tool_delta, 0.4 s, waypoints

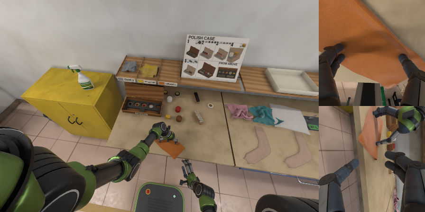R 171 949 194, -26 41 87, 7 -90 44, 53, tips 0 -35 145, 12 34 147, -12 34 146. L 69 995 377, 0 100 1, 98 0 -18, 113, tips 0 65 146, 12 -64 147, -12 -64 147. Base. Camera 1811, 0 80 60, 100 0 0

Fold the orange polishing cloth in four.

R500500500500500500501t500500500i500500500m500500500 L501499502500499526499t500499500i500500500m500502500 B500500500
